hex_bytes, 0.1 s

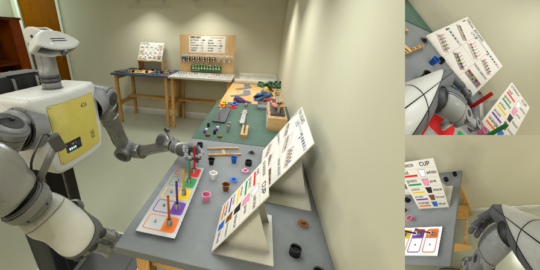R -206 358 351, -11 72 69, 77 50 -40, 47, tips 13 19 134, 25 82 136, 7 82 135, -10 43 71. L -25 490 864, 23 2 -97, -97 -4 -23, 0, tips 18 -41 122, 20 -59 124, 7 -48 70, -11 -45 62. Base. Camera 579, 1 40 92, 100 -1 0

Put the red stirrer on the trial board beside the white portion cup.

8008008008008008008C28008008008008008008008008008008008007D980B7FE800800800FFF800800800800800800800800800800800800800800800
